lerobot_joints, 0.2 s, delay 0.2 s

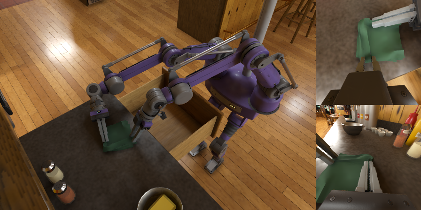R joints 12 68 93 73 78 86, 757 -124 278, 36 87 -34, 93 -38 0, 3. L joints -19 35 102 -4 54 4, 653 -57 274, 45 -13 -88, -28 -96 0, 20. Torso joints 281. Camera 919 422 1149, -42 -49 -77, -77 64 1
{"right_j1.pos": 12.1, "right_j2.pos": 68.0, "right_j3.pos": 93.5, "right_j4.pos": 72.8, "right_j5.pos": 78.0, "right_j6.pos": 86.0, "right_grip.pos": 4, "left_j1.pos": -19.3, "left_j2.pos": 35.3, "left_j3.pos": 101.8, "left_j4.pos": -4.4, "left_j5.pos": 54.2, "left_j6.pos": 3.8, "left_grip.pos": 25, "t1.pos": 281.1}

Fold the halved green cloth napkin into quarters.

{"right_j1.pos": 12.1, "right_j2.pos": 68.1, "right_j3.pos": 93.4, "right_j4.pos": 72.8, "right_j5.pos": 77.9, "right_j6.pos": 86.0, "right_grip.pos": 7, "left_j1.pos": -19.7, "left_j2.pos": 35.5, "left_j3.pos": 101.8, "left_j4.pos": -5.1, "left_j5.pos": 54.5, "left_j6.pos": 4.2, "left_grip.pos": 13, "t1.pos": 281.0}
